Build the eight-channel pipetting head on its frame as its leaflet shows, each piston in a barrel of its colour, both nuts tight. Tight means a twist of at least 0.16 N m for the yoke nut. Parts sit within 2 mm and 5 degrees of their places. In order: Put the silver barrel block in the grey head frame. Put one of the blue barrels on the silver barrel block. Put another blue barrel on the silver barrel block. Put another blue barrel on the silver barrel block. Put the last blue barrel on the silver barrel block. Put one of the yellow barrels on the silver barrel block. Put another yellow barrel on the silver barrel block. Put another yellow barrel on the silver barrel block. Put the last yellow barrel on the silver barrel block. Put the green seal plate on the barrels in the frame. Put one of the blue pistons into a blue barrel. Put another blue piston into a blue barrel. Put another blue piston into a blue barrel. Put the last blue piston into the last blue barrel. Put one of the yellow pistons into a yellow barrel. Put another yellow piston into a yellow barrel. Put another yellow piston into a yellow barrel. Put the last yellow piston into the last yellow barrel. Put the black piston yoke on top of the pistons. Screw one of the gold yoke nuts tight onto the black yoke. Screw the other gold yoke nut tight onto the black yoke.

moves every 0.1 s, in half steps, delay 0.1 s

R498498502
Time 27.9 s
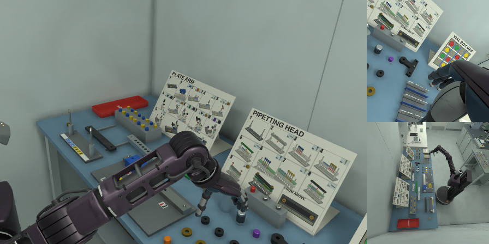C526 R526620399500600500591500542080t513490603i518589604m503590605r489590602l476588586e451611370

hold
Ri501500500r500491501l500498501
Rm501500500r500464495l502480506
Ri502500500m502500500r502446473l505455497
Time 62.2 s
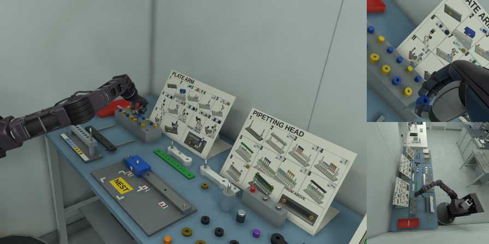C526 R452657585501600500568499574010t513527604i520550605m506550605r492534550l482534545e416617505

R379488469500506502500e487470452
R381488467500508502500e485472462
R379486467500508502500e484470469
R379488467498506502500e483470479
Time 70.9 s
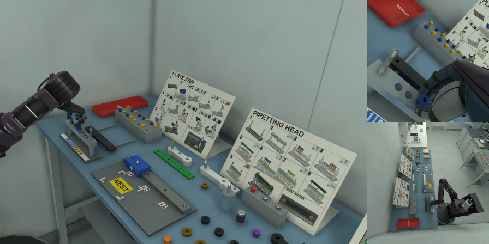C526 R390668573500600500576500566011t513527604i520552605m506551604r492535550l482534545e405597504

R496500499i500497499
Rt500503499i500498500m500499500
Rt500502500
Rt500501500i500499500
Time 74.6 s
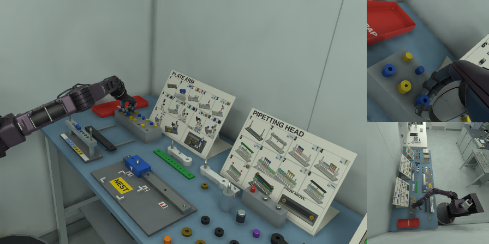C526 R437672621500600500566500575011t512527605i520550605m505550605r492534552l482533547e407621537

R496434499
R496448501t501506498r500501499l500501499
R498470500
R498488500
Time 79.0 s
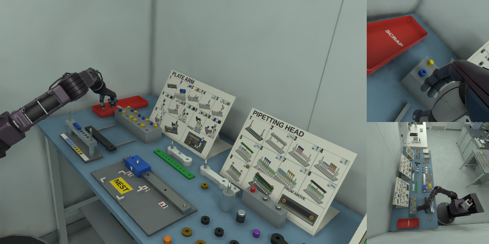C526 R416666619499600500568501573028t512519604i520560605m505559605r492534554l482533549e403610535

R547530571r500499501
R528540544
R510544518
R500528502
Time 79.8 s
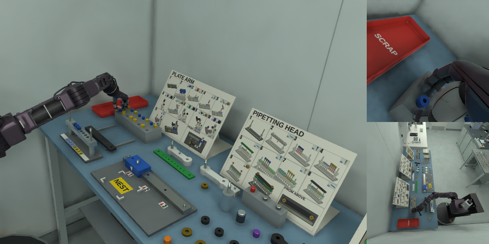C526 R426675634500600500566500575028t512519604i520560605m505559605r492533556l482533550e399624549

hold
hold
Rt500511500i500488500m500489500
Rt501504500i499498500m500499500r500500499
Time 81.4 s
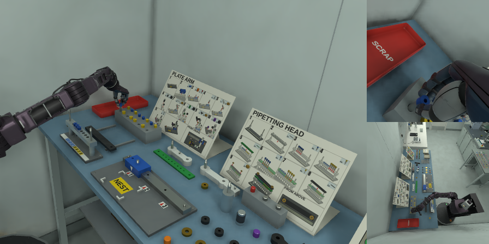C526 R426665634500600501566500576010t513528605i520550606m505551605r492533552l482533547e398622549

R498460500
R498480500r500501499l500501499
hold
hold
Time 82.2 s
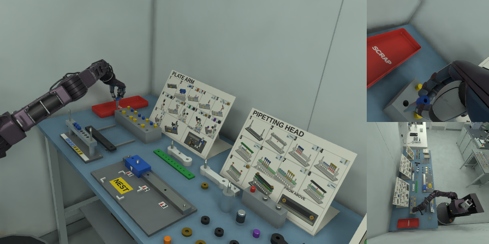C526 R422658628501600501567499574010t513528605i520550606m505551605r492535550l482534545e398614544

R428486411500506502500e511436421
R426486411498508500500
R426488411498508500500
R424488410498508502500
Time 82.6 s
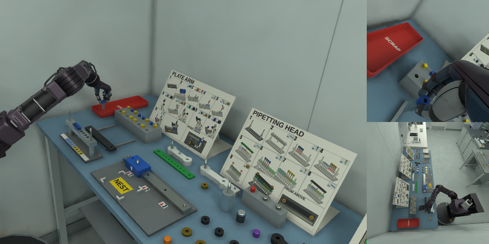C526 R407656611501600501570499571010t513528605i520550606m505551605r491535550l482534545e401602529

R426486411498506502500e489458438
R426486411498506500500e482458441
R426488411498506500500e482462445
R429492417498508502500e483470451
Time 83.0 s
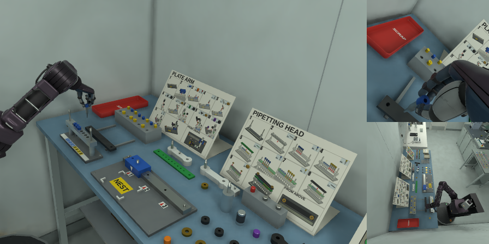C526 R393653593501600501574499568010t513528605i520550606m505551605r491535550l482534545e399593516

R446506438e486480470
R465520461
R482532483
R493538495
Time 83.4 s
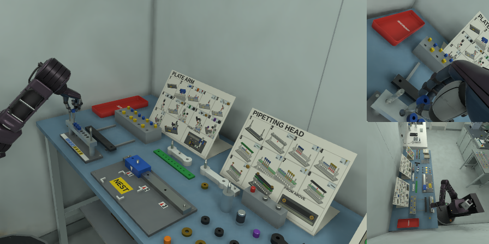C526 R384655581500600501576499565010t513528605i520550606m505551605r491535550l482534545e396589509

R496550499
R496558499
R496552499
R498538500
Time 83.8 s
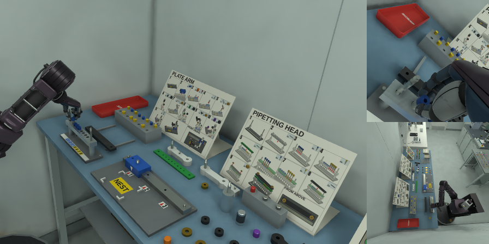C526 R383667581500600500576500565010t513528605i520550606m505551605r491535550l482534545e399593514

R498520500
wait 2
R498502500t499505499i500497499m500498499
R498498500t500501500i500499500m500499500
R504478501t500499500i500501500m500501500
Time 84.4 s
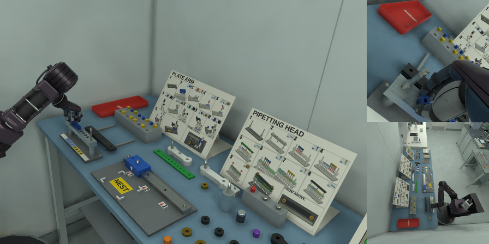C526 R383669581500600500576500566010t513528605i520550606m505551605r491535550l482534545e399594515

R516460504t500497500i500503500m500503500e494486473
R549462511500498500500t500495500i500505500m500505500
R582480518500496498500t500491499i499510499m500508500r500499502l500500501
R604498521500494500500t500494499i500508499r500499504l500499503
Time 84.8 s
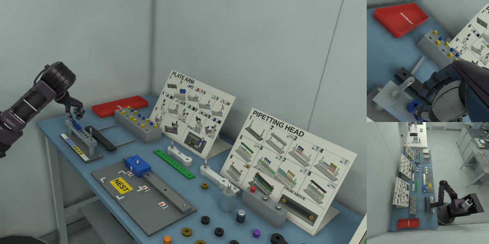C526 R387664582500600500575500566015t512525605i520552606m505553605r491535550l482534545e400593511

R610504522500494500500t500496500e548556474
R608506521500494498500i500501500r500500504l501499503
R608506521500496498500r500500502
R608506523502496498500e533554493
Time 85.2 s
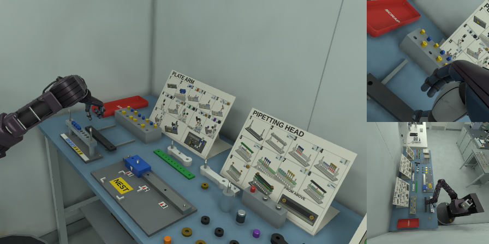C526 R409664586500600500572501569029t512519604i520560605m505560605r491534554l482533548e408602505

R608504523502494498500r500500501l500500501e530554500
R608506521500494498500e521544507
R608504521500494498500e514534518
R606504521500494498500
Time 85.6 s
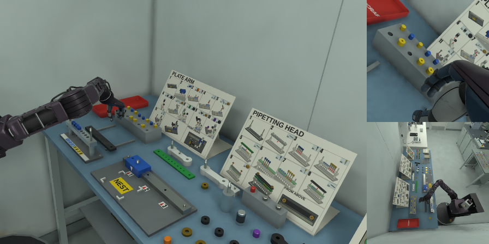C526 R432665590500600500570501572029t512518605i520559605m505560605r491534555l482532550e414612506

R606506523502494498500
R594518521502496498500
R574528517500496498500
R541536510
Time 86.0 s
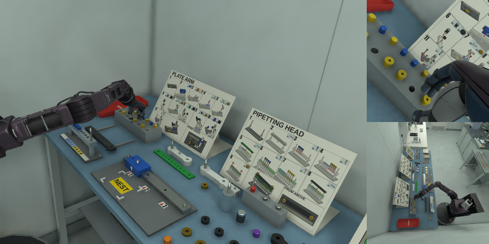C526 R453668594499600500567501574028t512518605i520559605m505560605r491534555l482532550e416620512

R513538506
R500526502
hold
hold
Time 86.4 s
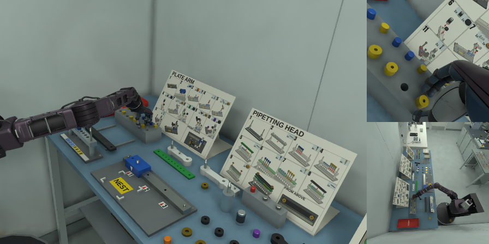C526 R459675595500600499566500575028t512518605i520559605m505560605r491534555l482532550e417625516

hold
Rt500512500i500489500m500488500
Rt501505499i500498500m500498500
Rt500505500i500496500m500496500
Rt500505500i500495500m500495500
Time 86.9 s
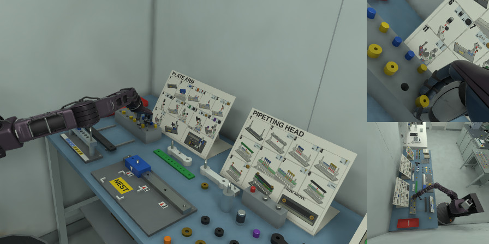C526 R459675595500600500566500575016t512525605i520554606m505553606r491534555l482532550e417625516

Rt500503500i500495500m500495500
Rt500505500i500494500m500494500
Rt500504499i500498499m500499499
Rt501507498i499498499r500500498l501501498
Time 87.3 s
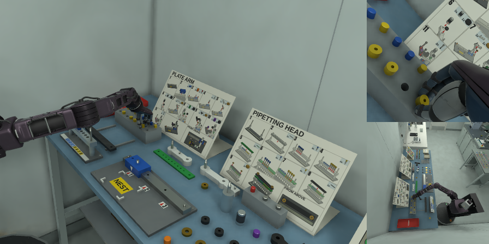C526 R459675595500600500566500575012t512526605i520551606m505551606r491534555l482532550e417625516

R496492501m500499498l501500498
R496478501t501508498i499495499m500496499r500500497
R498458500i499494498l500500498e494480501
R498438500r500500498l500500498e490472501
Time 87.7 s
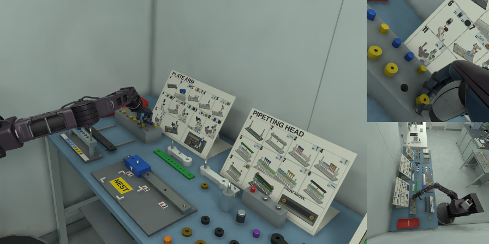C526 R459673595500600500566500575011t513528605i520552606m505551605r491534553l483533548e417625516

R498432500e490472503
R496436499i500495499r500500498l500501498e491478505
R498458500e493486503
R498480502
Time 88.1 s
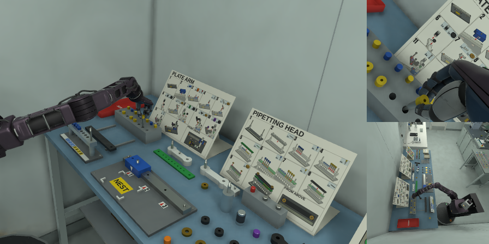C526 R459661595500600500566500575010t513527605i520551605m505550606r491534551l482533546e415620516

R498494502
Rr500501499
hold
R492498497
R476496484500496500500
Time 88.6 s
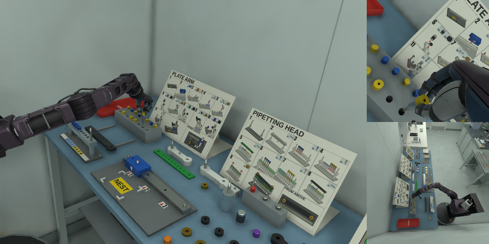C526 R459659595500600500566500575010t513527605i521550606m505550606r492535550l482534545e415619517

R456492468502492500500
R435488448502490500500
R418486436500488500500e501480409
R409486433500484500500e495482406
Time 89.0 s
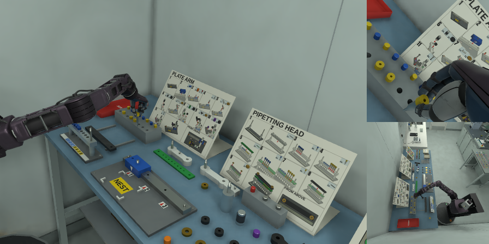C526 R452658589500600501563499578010t513528605i521550606m505550606r492535550l482534545e416617507

R405486430500484502500e493490408
R407486430500484502500e492500414
R409486429498484502500e489504418
R409488431498484502500
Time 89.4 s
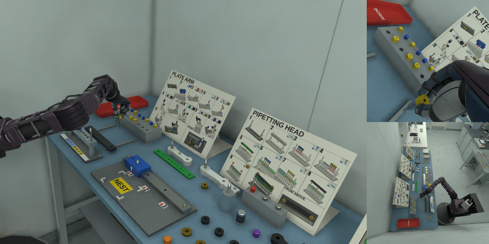C526 R434655576501600501554499584010t513528605i521550606m505550606r492535550l482534545e414614488

R407488430498484502500
R409488433498484502500
R414492435500484502500
R434506452500488502500
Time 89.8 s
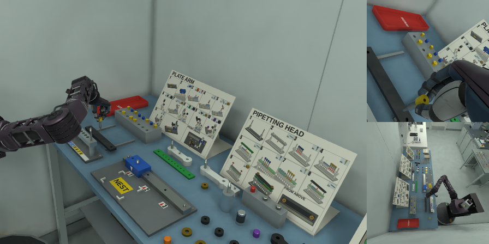C526 R416653562501600501545499589010t513528605i521550606m505550606r492535550l482534545e412617474

R458520470
R480530487e498512486
R492538497498498500500e499508492
R496548499
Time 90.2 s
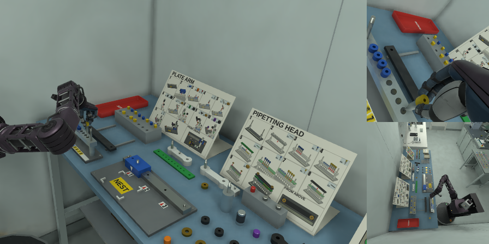C526 R406656554500600501540499592010t513528605i521550606m505550606r492535550l482534545e411621467

R498556500
R498552498500500502500
R498538500
R498520500
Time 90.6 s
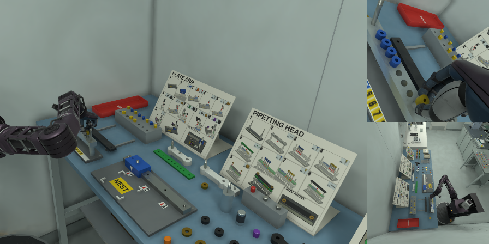C526 R406667554500600500539500592010t513528605i521550606m505550606r492535550l482534545e412625466

hold
hold
hold
Rt501504499i499497499m500498499
R498496502t500499500i500499500m500499500
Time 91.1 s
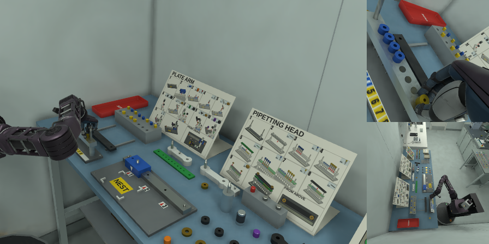C526 R406669554500600500539500592010t513528605i521550606m505550606r492535550l482534545e412626466

R501476506t500498500i500502500m500502500
R510458516500504498500t500496500i500504500m500505500
R530464545500508498500t500491499i500511499m500511499r500500501l500500501
R552484572500512500500t500491499i499509499m500509499r500499503l500499502
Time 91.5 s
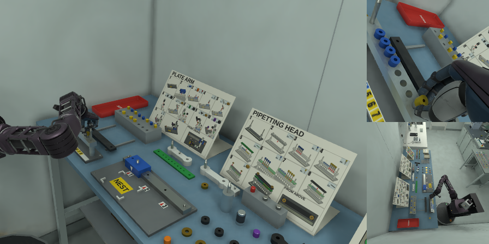C526 R407665555500600500540500592014t512525605i521552606m505552606r492535550l482534545e412624467

R566502590500514500500t500495500i499506500m500505500r500499504e515464583
R569506595500516500500t500499500i499501500r500499504l501499503e511468590
R568506592500516498500r500500502e509478592
R568506592502516498500r500500502e507490592
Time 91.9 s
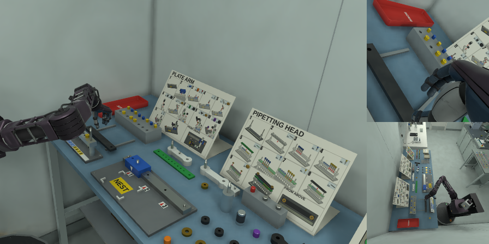C526 R419664571499600500548501587030t512518605i520561605m506560605r492534553l482533547e414616483

R570508591502516498500t500501500l500500501e505498594
R570508593502516498500l500500501e500504597
R570508593500516498500l500500501e496510602
R566510590500514498500e491520604
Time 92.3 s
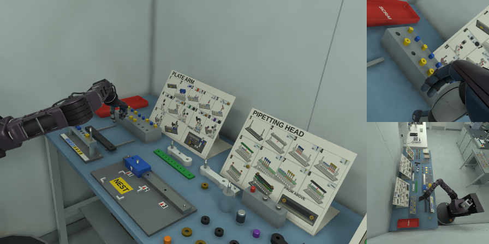C526 R434665589499600500558501582028t513519604i520560605m506560605r492534555l482533549e416615503

R559518581500514498500e489530595
R549530568503512496500e489534581
R531540541503508496500e493530551
R512542516
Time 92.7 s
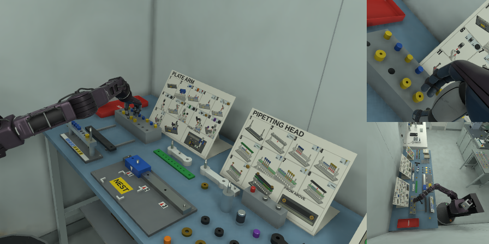C526 R446669606499600500565501576028t513519604i520560605m506560605r492534555l482533550e414621523

R502528502
hold
hold
hold
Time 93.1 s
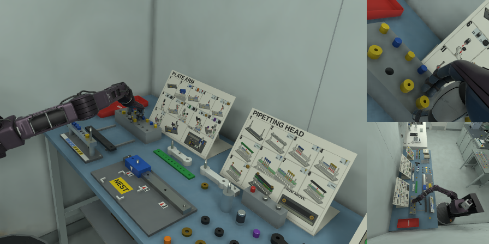C526 R448675608500600500566500575028t513519604i520560605m506560605r492534555l482533550e413624526

Rt500511500i500488500m500489500
Rt500504500i500498500m500498500
Rt500507499i500497500m500496499r500500498l500501498
Rt500505500i500495500m500495500r500500501l500500501
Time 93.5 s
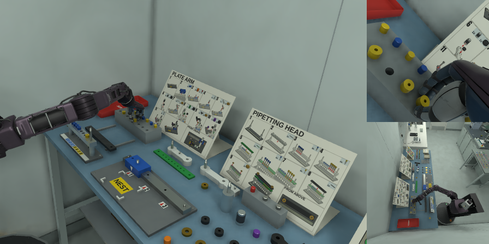C526 R448675608500600500566499575017t513525605i520554605m506554606r492534555l482533550e414624525

Rt500504500i500495500m500495500r500500501l500500501
Rt500498500i500494500m500495500r500500501
Rt500503499i500499499m500499499
Rt501506498i500498499r500500498l500500498
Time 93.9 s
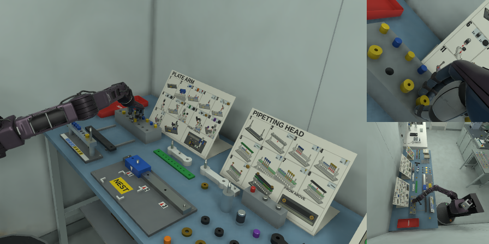C526 R448675608500600500566499575013t513525605i520551606m506551606r492534556l482533550e414624525

R496492499t501508498m500498499r500500497
R496478499i499498499l501500498
R498458500i499497499r500500498l501500498
R498438500t500505499r500500498
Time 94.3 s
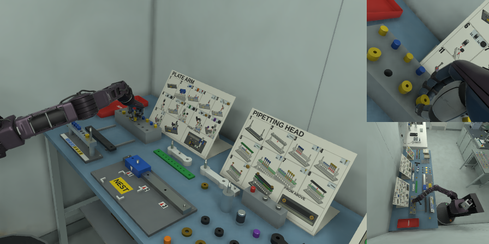C526 R448672608500600500566500575011t513528604i520551605m506551605r492534553l482533548e413623525

R496432499l500500498
R496438499
R498458500
R498480502t500504499i500498500r500501499l500501499
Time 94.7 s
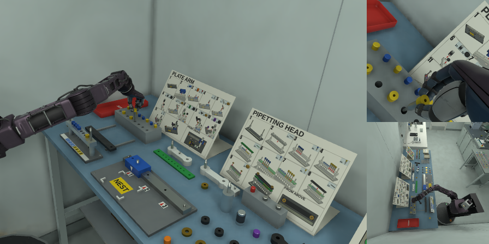C526 R448660608500600501566499575011t513528604i520551605m506551605r492534551l482533546e412619525

hold
Rl500501500
R496498499t499504499
R495498495
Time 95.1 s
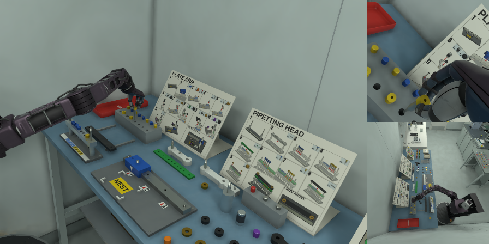C526 R448659608500600500566499575011t513528604i520551606m506551605r492534551l482534546e411618526

R480496481e504482474
R463492460
R442488437
R430488423t500505499
